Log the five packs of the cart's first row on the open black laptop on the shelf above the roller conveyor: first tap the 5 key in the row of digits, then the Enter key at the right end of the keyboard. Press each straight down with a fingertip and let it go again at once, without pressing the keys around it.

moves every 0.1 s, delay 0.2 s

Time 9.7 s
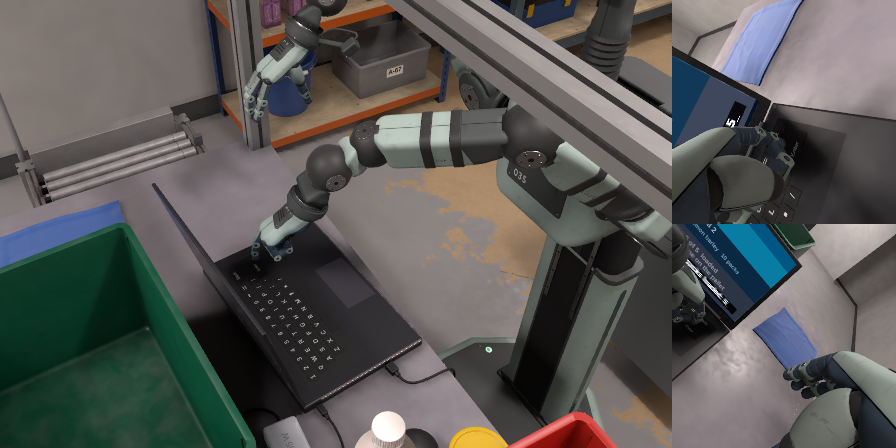C544 R478672493500600500413500451081t513490603i518589604m503590605r489590602e543627558 L481713444514599502598486516000t528435579i524408601m504466554r491468549e569645437

L502504499
L502505499
L502504499
L502504500
L503505500e497505496
L502505500
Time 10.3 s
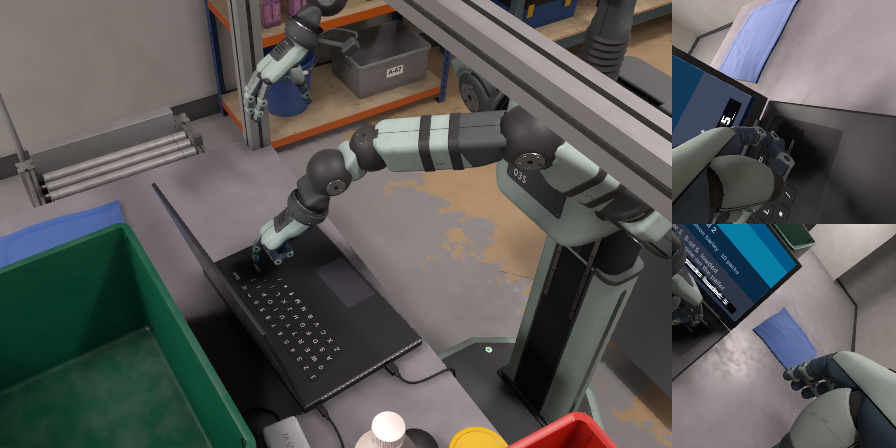C544 R478672493500600500413500451081t513490603i518589604m503590605r489590602e543627558 L481715444514599502598486516000t528435579i524408601m504466554r491468549e568646437

L502504499
L501503499
L502503500
L502504500
L502503500i500501501
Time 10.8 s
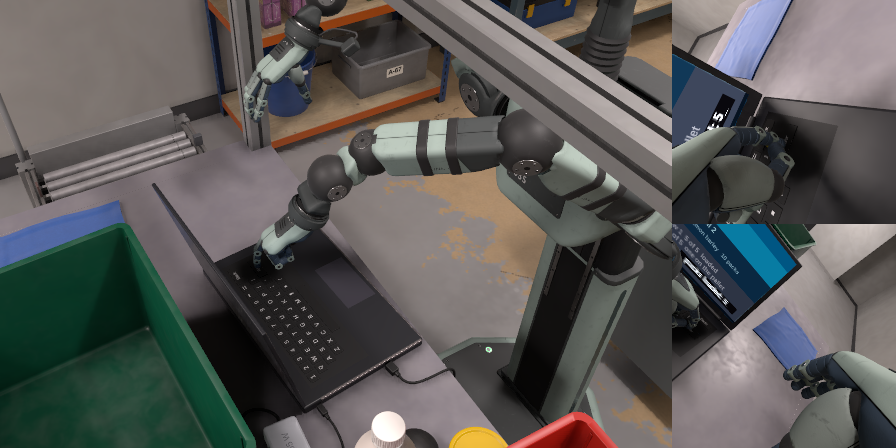C544 R478672493500600500413500451081t513490603i518589604m503590605r489590602e543627558 L481718444514599502598486516000t528435579i524408601m504466554r491468549e567647436

L502499500
hold
hold
L502500499i501500500
hold
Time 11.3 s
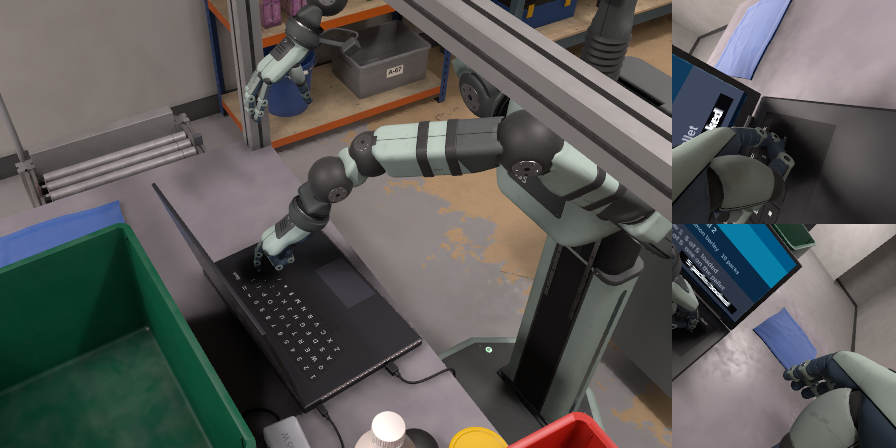C544 R478672493500600500413500451081t513490603i518589604m503590605r489590602e543627558 L481718444514599502598486516000t528435579i524408602m504466554r491468549e567647436

hold
L502498500
L502487500
L502478500
L502482500
Li499500500
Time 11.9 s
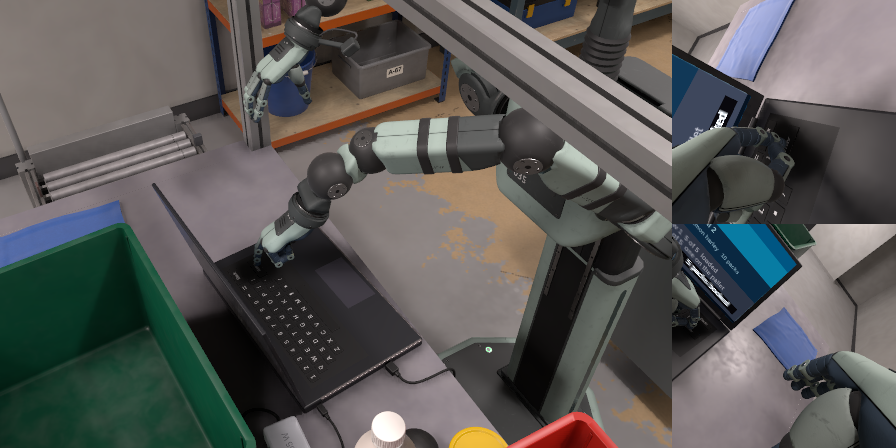C544 R478672493500600500413500451081t513490603i518589604m503590605r489590602e543627558 L481714444514599502598486516000t528435579i525408602m504466554r491468549e569646436

hold
L501500499
L502499498
L504497497
L506493495
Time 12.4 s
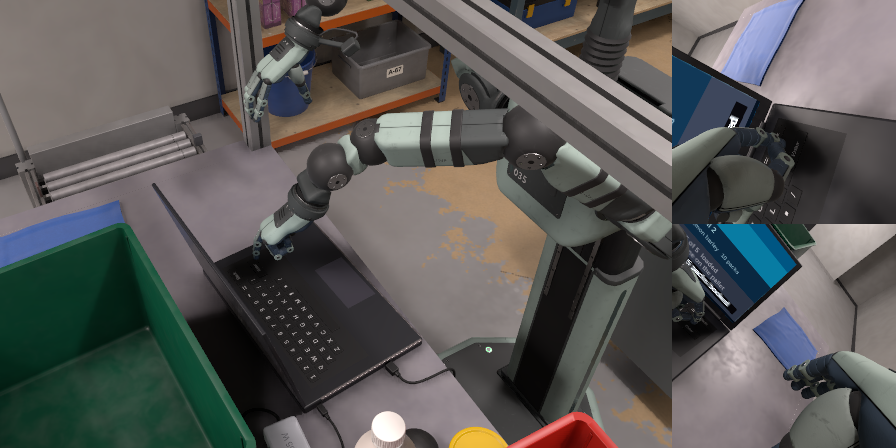C544 R478672493500600500413500451081t513490603i518589604m503590605r489590602e543627558 L481712444514599502598486516000t528435579i524408602m504466554r491468549e569645436

L510489491
L514485487
L518481483
L521478481
L523475479
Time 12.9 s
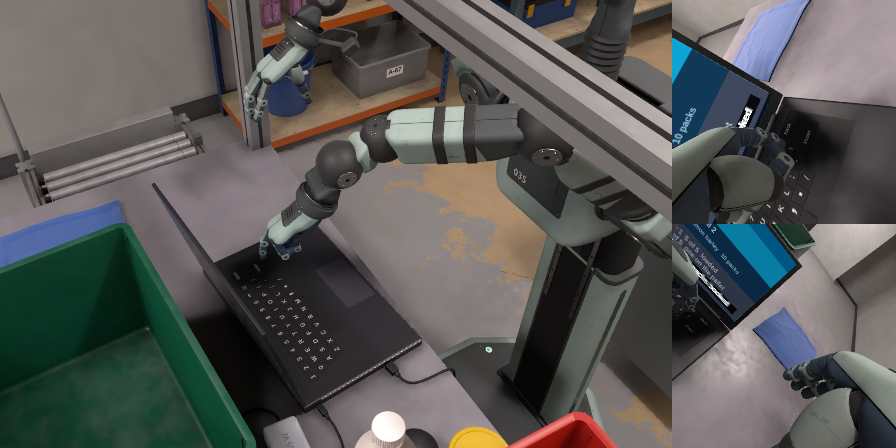C544 R478672493500600500413500451081t513490603i518589604m503590605r489590602e543627558 L486706439514599502598486516000t528435579i524408602m504466554r491468549e574639432

L523472478
L524469477
L525469477
L526470477
L525471477
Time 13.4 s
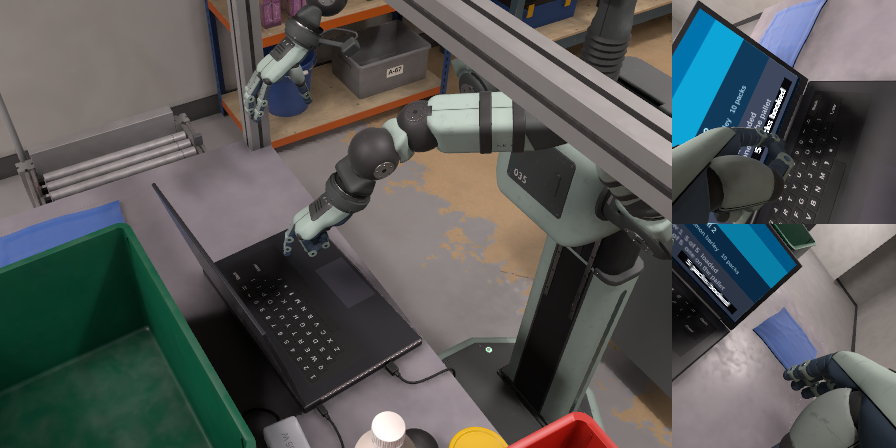C544 R478672493500600500413500451081t513490603i518589604m503590605r489590602e543627558 L498691427514599502598486516000t528435579i524408602m504466554r491468549e588629425

L523473478
L521476480
L518479483
L516482486
L511487490
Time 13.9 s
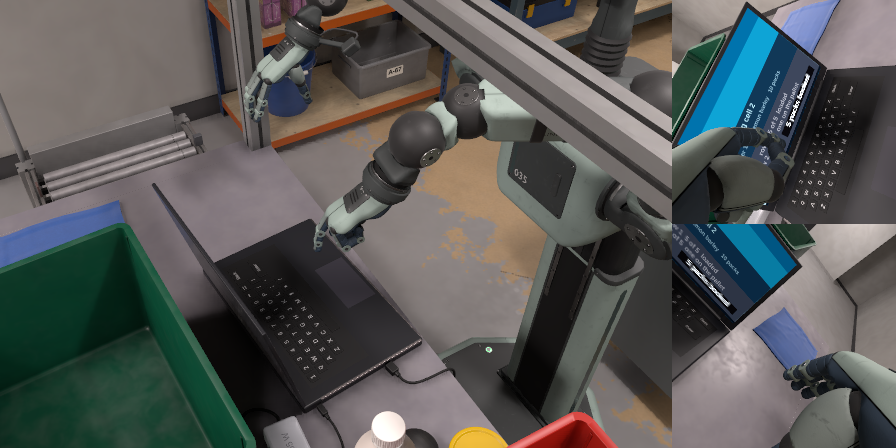C544 R478672492500600500413500451081t513490603i518589604m503590605r489590602e543627558 L510677416514599502598486516000t528435579i524408602m504466554r491468549e600623421

L507492493
L504496497
hold
hold
hold
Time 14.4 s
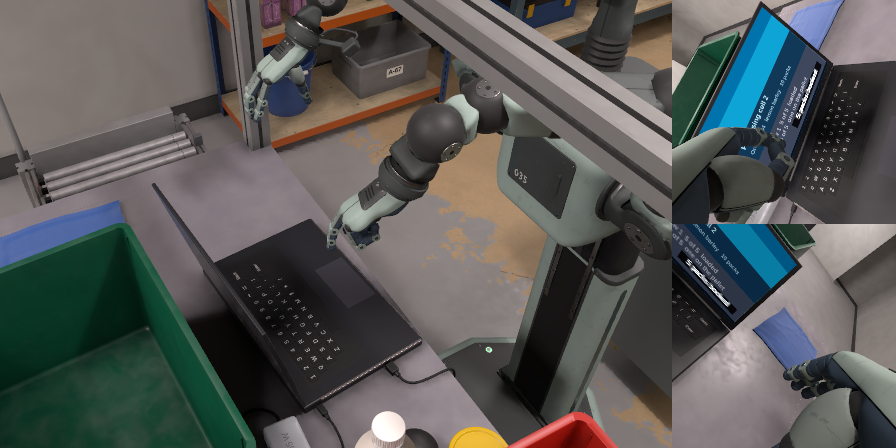C544 R478672492500600500413500451081t513490603i518589604m503590605r489590602e543627558 L513673413514599502598486516000t528435579i524408602m504466554r491468549e603622420

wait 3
Lt500501502
Lt499513513i498501501m500502510r500502504
Lt494537526i496502502m500491534r500501524
Lt489559524i495503502m499465547r499483546
Lt489557512i496503501m499445537r498452546
Lt490543499m499454516r498442527
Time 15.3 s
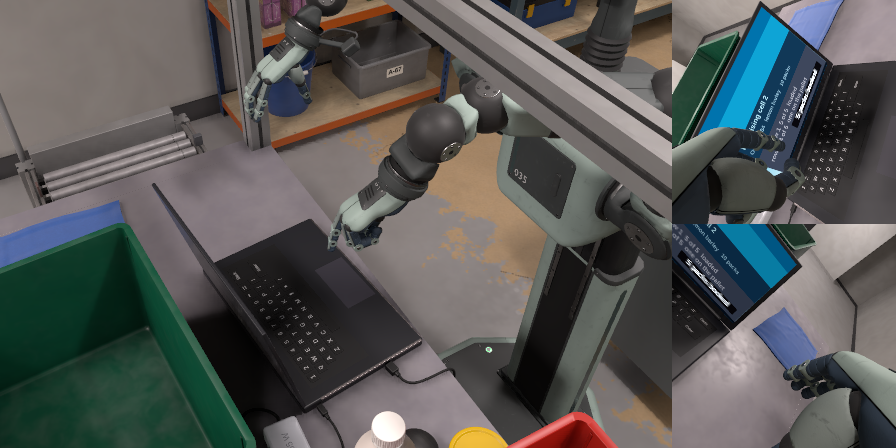C544 R478672492500600500413500451081t513490603i518589604m503590605r489590602e543627558 L513673413514599502598486516021t523467604i520409604m504458589r491470576e603622421

Lr499463507
Lm500491500r500485499
Lm500496500r500492498
Lr500494499
hold
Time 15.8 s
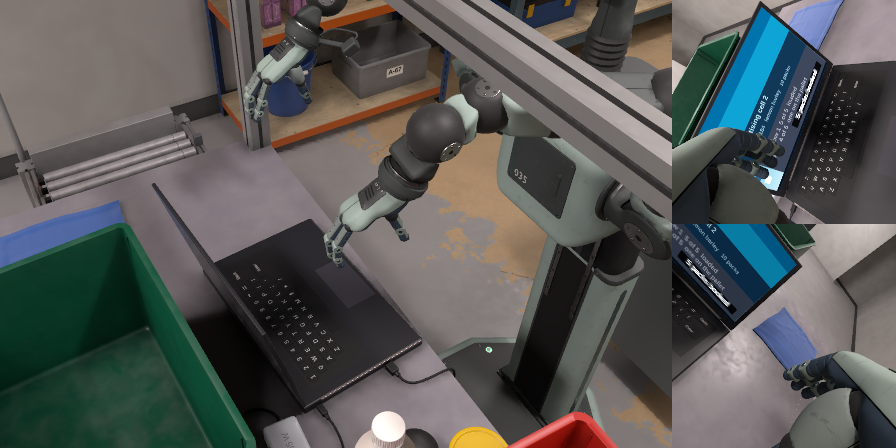C544 R478672492500600500413500451081t513490603i518589604m503590605r489590602e543627558 L513673413514599502598486516081t513510603i518411604m503411605r489414603e603622421

hold
hold
hold
hold
hold
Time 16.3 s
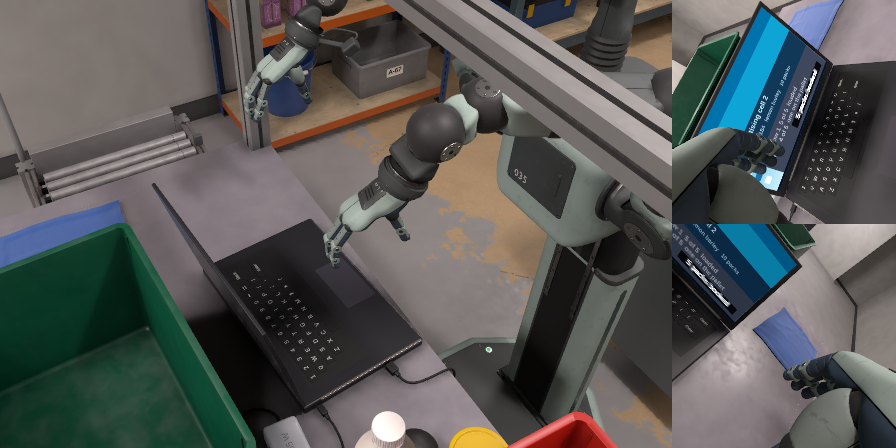C544 R478672492500600500413500451081t513490603i518589604m503590605r489590602e543627558 L513673413514599502598486516081t513510603i518411604m503410605r489410602e603622421

hold
hold
hold
hold
hold
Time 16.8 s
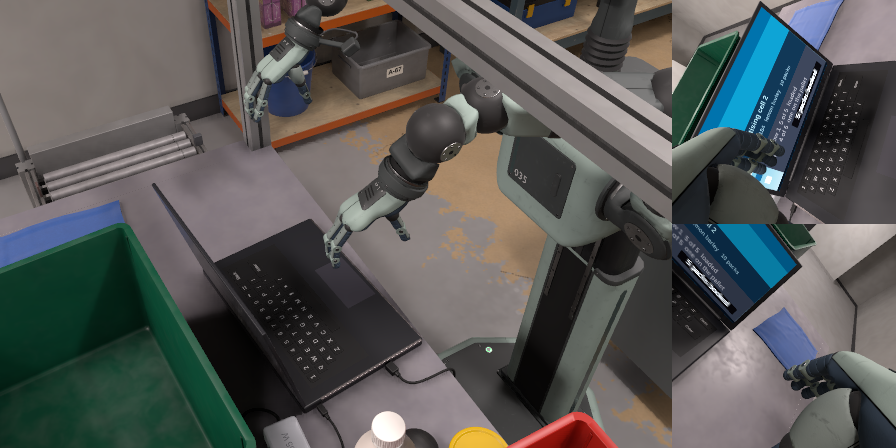C544 R478672492500600500413500451081t513490603i518589604m503590605r489590602e543627558 L513673413514599502598486516081t513510603i518411604m503410605r489410602e603622421

done
